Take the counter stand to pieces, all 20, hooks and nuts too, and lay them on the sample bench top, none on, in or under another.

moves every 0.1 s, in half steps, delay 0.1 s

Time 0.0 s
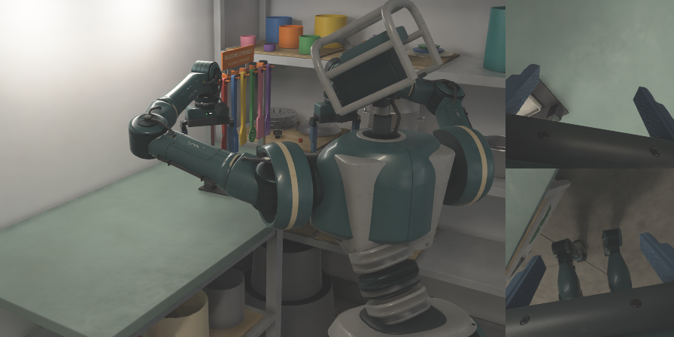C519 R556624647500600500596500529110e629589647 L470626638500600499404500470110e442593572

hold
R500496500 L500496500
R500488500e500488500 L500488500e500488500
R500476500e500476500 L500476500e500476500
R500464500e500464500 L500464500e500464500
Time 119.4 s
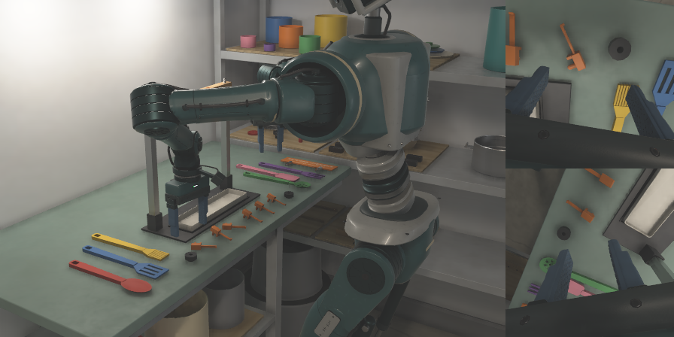C519 R510627666499600500401499486043e569568711 L461658590501600495434497425090e453566529

R454408475500522502500 L510492557500540500500
R454410475500522502500 L512492559500540500500
R452410474500522500500e450450476 L512496559500540500500
R452414476500522500500 L512498559500540500500
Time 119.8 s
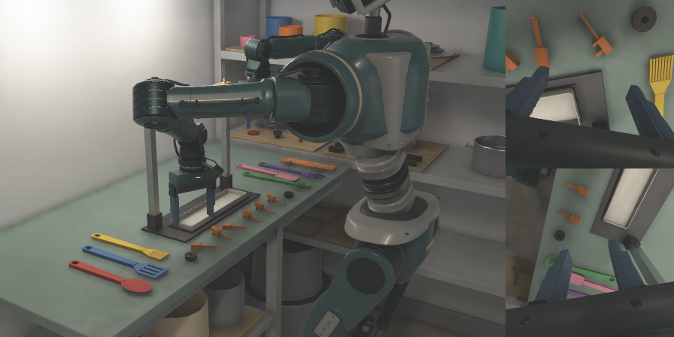C519 R502610661499600500400499499043e561562708 L463657601500600494417497444090e452566538

R452416476500522502500 L510498561502540500500
R451420478500522502500 L512498561502540500500e506498559
R449424478500522500500 L512498561502540502500
R447432480500522500500 L510498561502540502500
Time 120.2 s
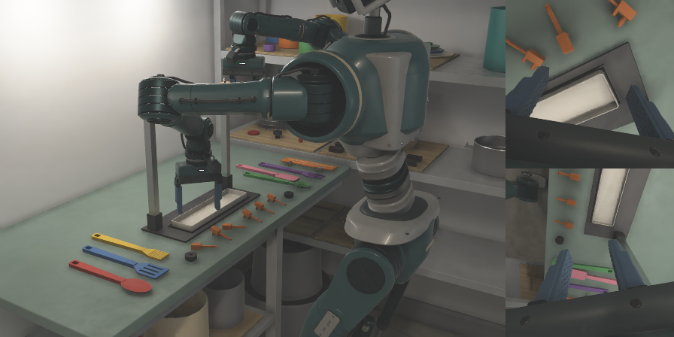C519 R492592656498600500401498515043e551552702 L465656613499600495404497471090e453567550

R447440482500522500500 L510502559502540500500
R445448486500522500500e467454457 L510502559502540500500
R443460488500520500500e469450454 L510504557502540500500
R438470491500520502500e465464451 L510506555502540500500
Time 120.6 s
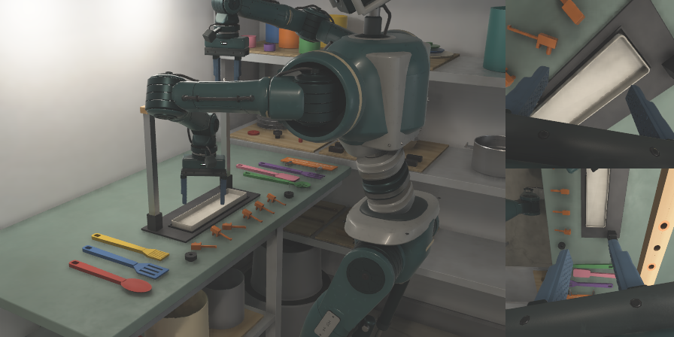C519 R479578652499600500406499533043e541541690 L468656627497600497400497503090e456568564

R436486495500520500500e463486453 L510508553502538500500
R436500501500518500500 L508508551502538500500
R440510504500516500500 L507512545502540498500
R444516504500514500500 L507516539502538496500
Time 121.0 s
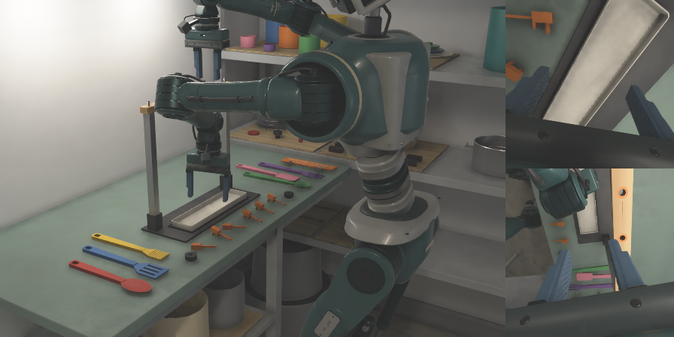C519 R468575651499600500410500544043e534539683 L469658637497600499404497527090e458570570

R452516502500512500500 L504516530500532496500
R462516503502508500500 L502514524500526498500
R478510502502504500500 L501508514500516498500
hold
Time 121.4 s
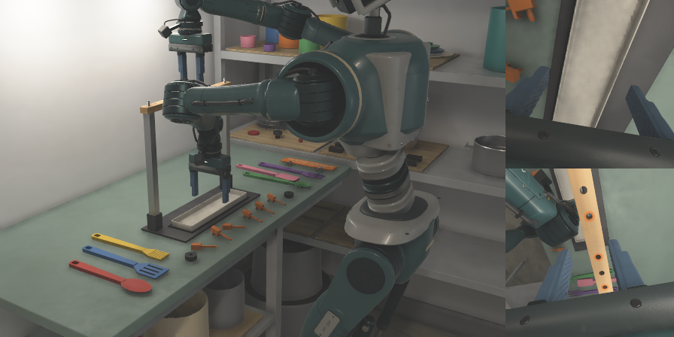C519 R458578652500600500414500552043e527541674 L470661643500600500413500550090e461575576

hold
hold
R500514500 L500512500
R500528500 L500526498
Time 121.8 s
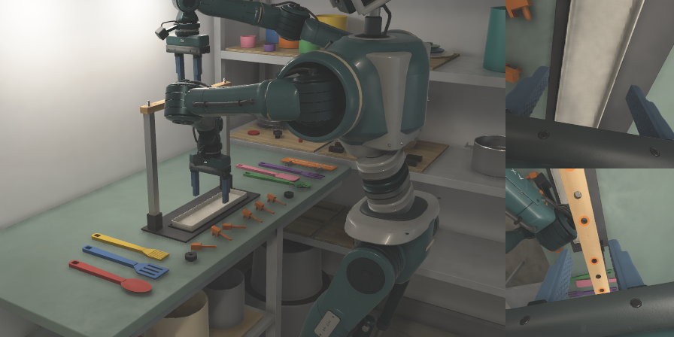C519 R457579652500600500415500552043e527542673 L471661644500600500415500552090e462576576

R502538500 L502534498
R502538500 L502532500e507512509
R500530498 L502526500
R500518500500500500460 L500516500500500500460
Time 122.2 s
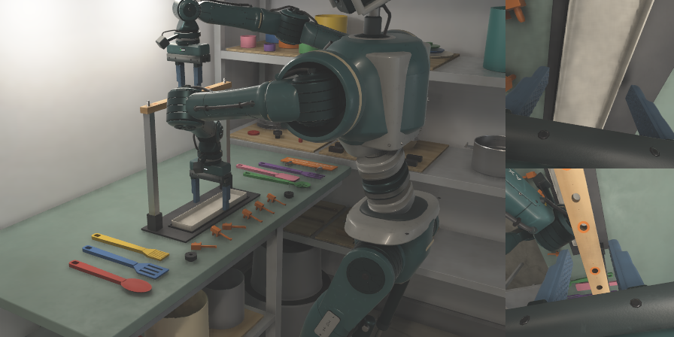C519 R457586652500600500415500552043e527545675 L471667644500600500414500552090e463578577

R500508500500500500460 L500508500500500500460
R500504500500500500462 L498504500502500500460
L500502500502500500460
R500500500 L500500500500500500490
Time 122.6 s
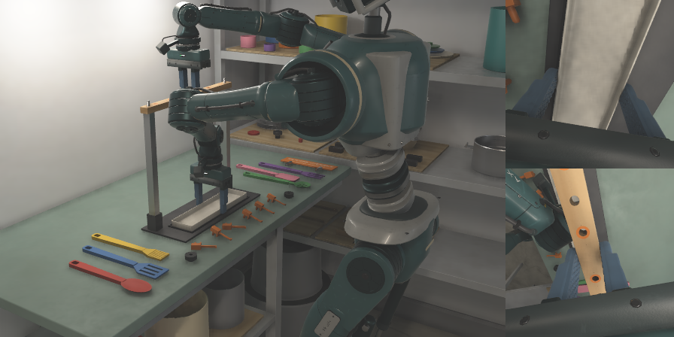C519 R457588652500600500415500552024e527546676 L471670644500600500414500552069e463579577

R500490500 L500492500500500500490
R500476500 L500482500500500500490
R500462498 L500472500
R500454498 L500468500
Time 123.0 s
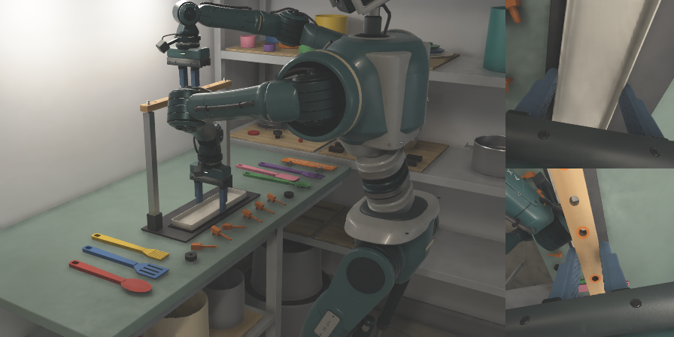C519 R457586652500600500415500552023e527545676 L471668644500600500414500552069e463578577

R500458500 L500472500
R500466500e501478488 L500480500
R500480500e503484492 L500490500
L500496500
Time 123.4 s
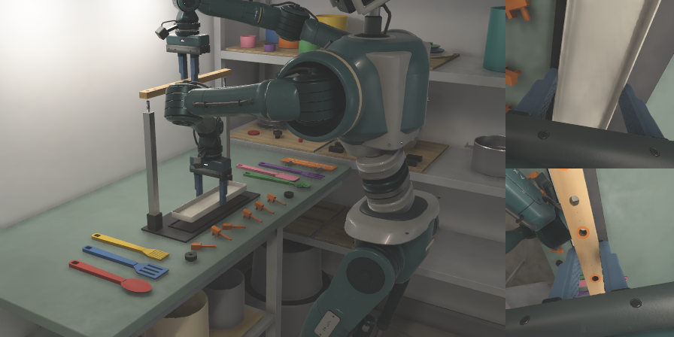C519 R457578652500600500415500552023e527541673 L471663644500600500415500552069e462575576

hold
hold
R508494529500512504500 L498494478498494500500
R518486559499524508500 L496490452496488498500
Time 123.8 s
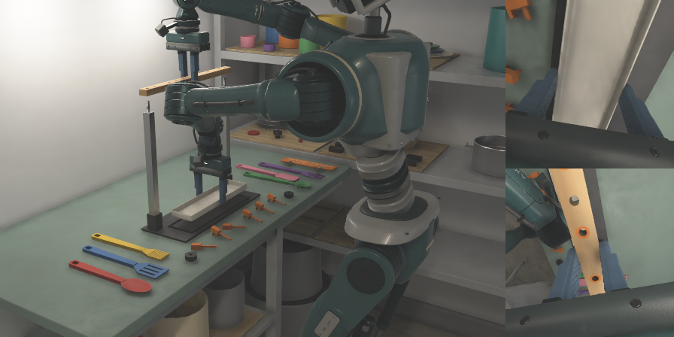C519 R457577652500600500415500552023e527540673 L471662644500600500414500552069e462575576

R527482590499532512500 L493486427496482496500e470478440
R533486603499534512500 L494486415494478494500e471478432
R534490609499536514500 L491488403495474492500e472480420
R534494611497536516500 L488494397495470492500e475482408
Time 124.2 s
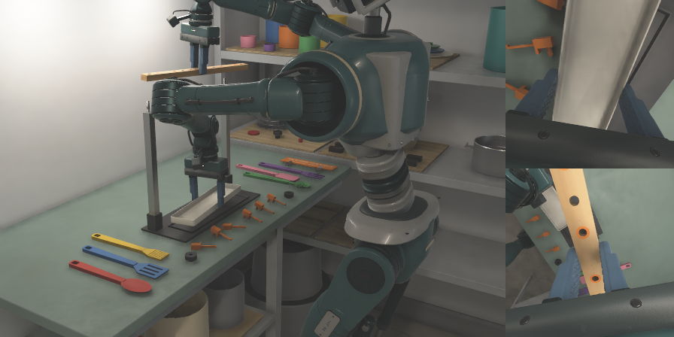C519 R463574674490600501432493573023e540540689 L469659626504600497407505537069e455570561

R534500611497536518500e574508564 L484496391495468492500e481486402
R534506611495536518500e574512558 L482498388495466492500e489488399
R534512609495536518500e570520553 L480498388494464494500
R534522609495536516500e569524545 L476500388494464494500
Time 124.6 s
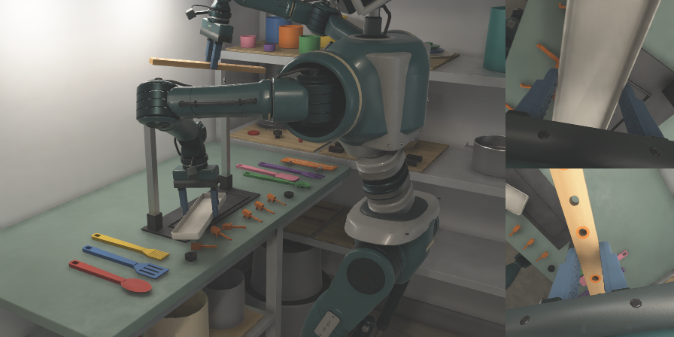C519 R469574694479598501451489587023e551541699 L466658606510599496402510516069e452568545

R532536605495536516500 L470502391494464496500
R533550599495538514500 L462502393494462496500
R530572578495538510500 L453502398496460498500
R528592556496538504500 L445504406496460500500
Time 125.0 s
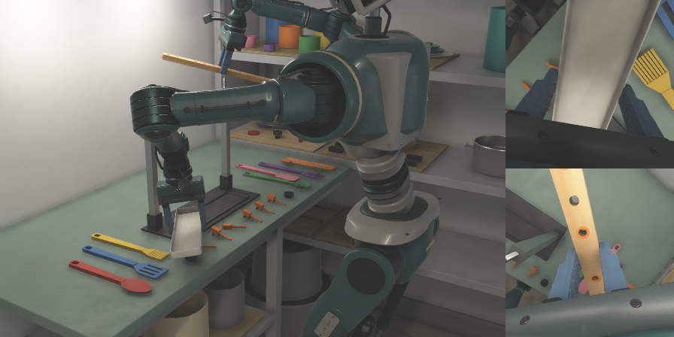C519 R476583715469595504478489597023e565548707 L459659583514599496402514489069e454567523

R524608528494538498500e527536514 L432504411498460502500e527494432
R522612506493538491500 L424504418498460504500
R523614494491538489500 L415504426500460506500
R521616488491536487500 L411504429500462506500
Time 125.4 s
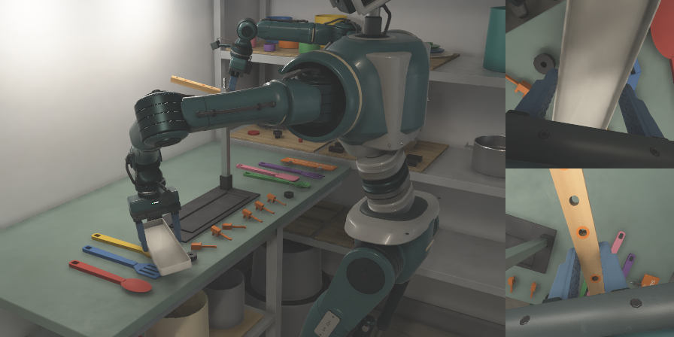C519 R481608720475596507508495600023e570558711 L443660563513599499410511457069e461566504

R521616486489536485500 L407504433500462506500
R521614482489534483500e482538495 L407504435499460508500
R523614484489534483500e482538493 L406506439499460510500
R523614486491532485500e481542491 L408508441499462510500
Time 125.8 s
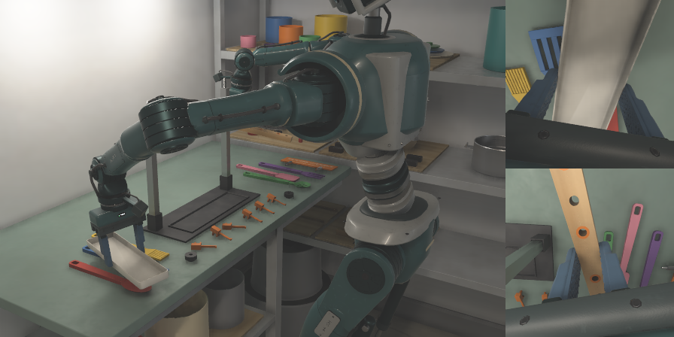C519 R485629717486599505530500595023e568565711 L426660551509600502423508437069e463567501

R521612486493530485500e477546488 L416514448497466510500
R519614483493528485500e475548484 L423518452497470510500
R515614483495524488500e475554480 L437524461497474508500
R513608485497518492500e471552480 L448526470498478506500
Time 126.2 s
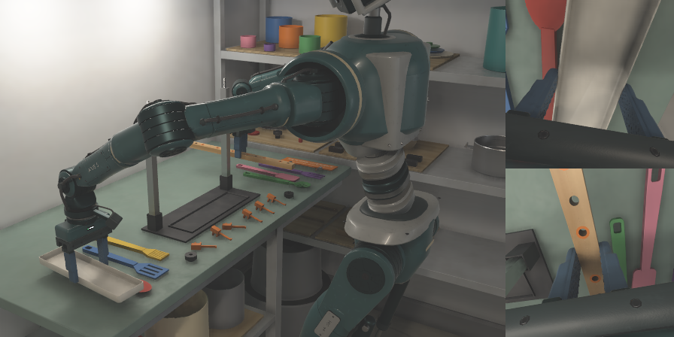C519 R489654714497600501550501587023e563574708 L409664541502600501440502420069e462569503

R509584491 L471536484
R504552496500504498500 L488536493498496502500
R500526500 L498526500
R500516500500500500515 L500518500500500500514
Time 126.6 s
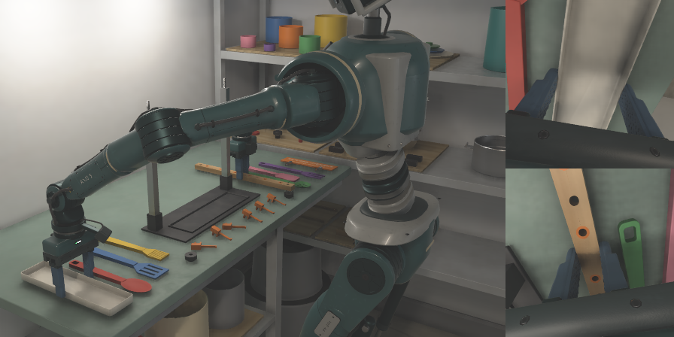C519 R491670713500600500556500583023e558584704 L404671538500600500446500416069e459574509

hold
hold
hold
hold
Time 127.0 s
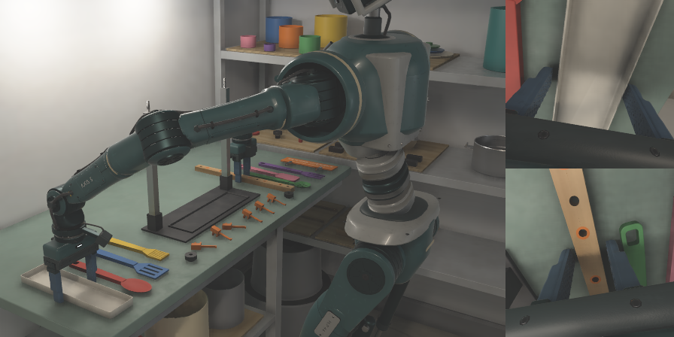C519 R490670713500600500555500583038e558584704 L404672538500600500446500416083e459575509

hold
R500482500 L500482500e500484496
R502468500502500502500 L502466502500500502500
R508472505505500508500 L505470512503500508500
R514490507507500515500 L510486525507500515500
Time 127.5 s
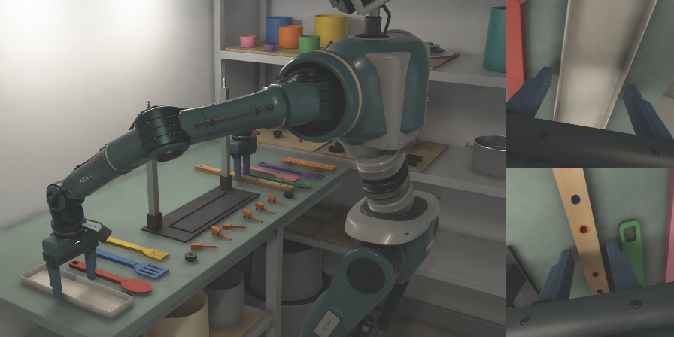C519 R490667713499600500555500583038e559582705 L404669538500600500446500416083e459572508

R517486509510500521500 L515480539510500521500
R518472505514498527504 L520466550512500527460
R518462499518498531500 L526456558514498531460
R517462493520498534500 L531454564518500533460
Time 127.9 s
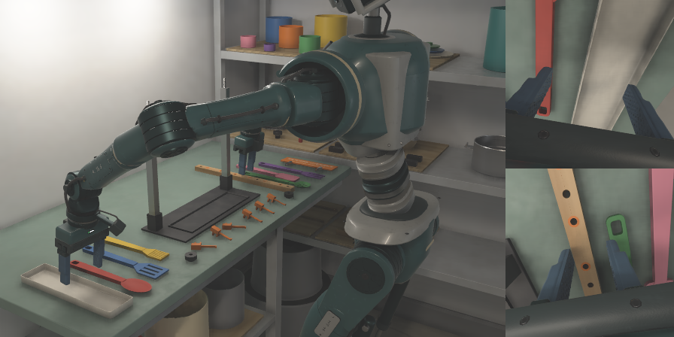C519 R494663714485599508555501584042e571579710 L407664545485599506446497416081e463568501

R513462485522500534500 L533456569520500534500
R512462477522500534500 L535456571519500536500
R508464469522498534500 L539458573519500536500e511498485
R506464466522498534500 L541460573520502534500
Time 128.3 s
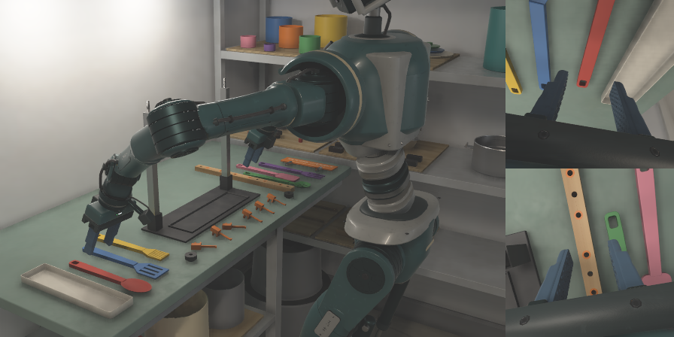C519 R497655711463590522554502584042e585576713 L413655559462591518448495415045e468567493

R503462462524498534500 L541460575522502534500
R501462462524500534500 L543464573522500534500
R497462458524500534500e516518497 L545464573523500536500
R497462458524498534500e506522494 L545466573523502536500
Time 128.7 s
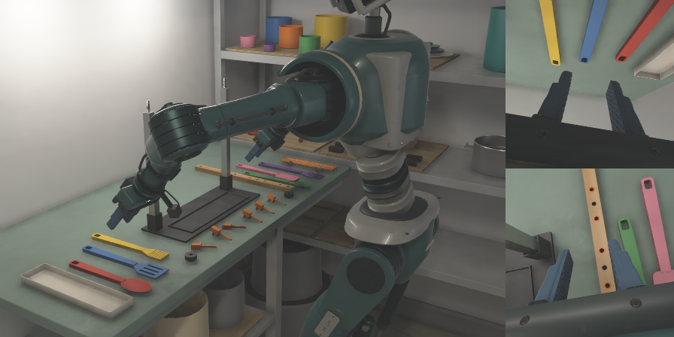C519 R498648703443574535553501585042e593579713 L422647574442575530448494415041e468569493

R493462455521498536500e500526494 L545468571524502534500
R491464457521498536500 L545470570524502534500
R485464459521500536500 L543470565524502534500
R481464462521500536500 L542472561524502534500e478542559
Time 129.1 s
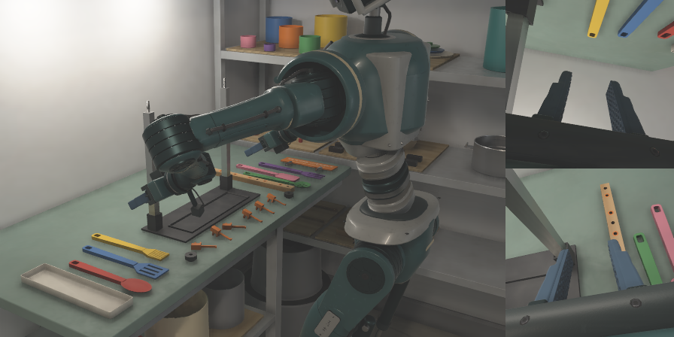C519 R497640694427552544552501585042e594584712 L432640589426553542449496414041e464575500

R477466464521500536500 L540474557524502534500
R474470470524500534500 L536476555524502534500
R472472476522500532500 L530478550524500532500
R471474480520500532500 L523478546522500532500
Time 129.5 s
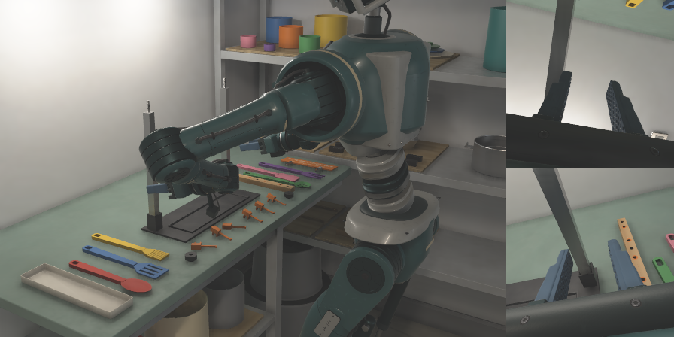C519 R493633687417525551552500585042e588593709 L440634601417526549448498414041e460585512

R475478484516500527500e469524488 L515482539520500528500e496534552
R481482489512500521500 L510486531516502521500
R488488495507500513500 L505490518509500513500
hold
